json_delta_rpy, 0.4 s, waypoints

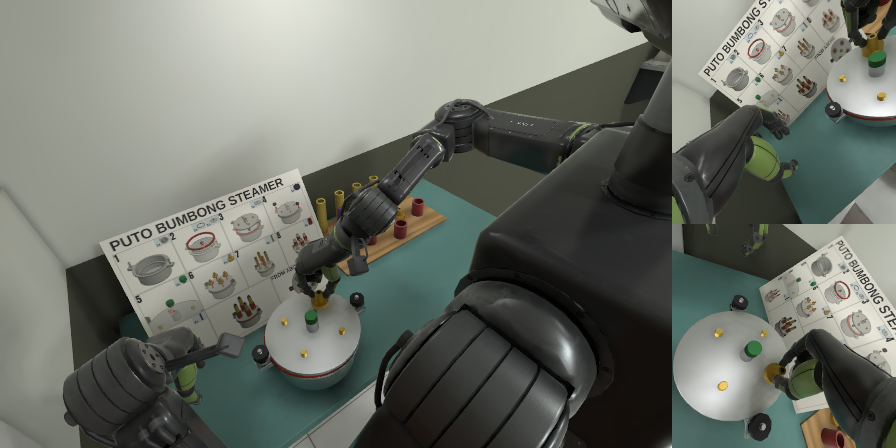R 390 108 943, 0 0 -100, 74 67 0, 4, tips 16 34 124, 16 62 125, 7 44 69, -10 42 62, -21 40 56. L 369 369 972, 0 0 -100, -93 36 0, 41, tips 15 -19 124, 23 -75 125, 6 -75 125, -10 -40 66, -22 -39 60. Base. Camera 11 356 1470, 61 -49 -62, -66 -75 -6

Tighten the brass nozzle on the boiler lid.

{"right": {"position": {"x": -0.3, "y": -0.2, "z": 0.0}, "grip": 0.09, "thumb": {"thumb_x": -10.5, "thumb_y": -2.1, "thumb_z": 0.7}, "index": {"index_x": 9.4, "index_y": 0.7, "index_z": -0.2}, "middle": {"middle_x": 0.0, "middle_y": 0.0, "middle_z": -0.7}, "ring": {"ring_x": 0.0, "ring_y": 0.0, "ring_z": 0.1}, "little": {"little_x": 0.7, "little_y": 0.1, "little_z": -0.7}}, "left": {"position": {"x": -0.1, "y": 0.0, "z": 0.0}, "rotation": {"roll": 0.1, "pitch": 0.0, "yaw": 0.0}, "thumb": {"thumb_x": 0.1, "thumb_y": 0.2, "thumb_z": 0.1}, "index": {"index_x": 0.0, "index_y": 0.9, "index_z": -0.5}, "middle": {"middle_x": -0.5, "middle_y": 0.0, "middle_z": 0.1}, "ring": {"ring_x": 0.0, "ring_y": -0.4, "ring_z": -0.2}, "little": {"little_x": 0.2, "little_y": 0.4, "little_z": -0.3}}, "base": {"forward": 0.0, "left": -0.1, "turn_left": 0.0}}
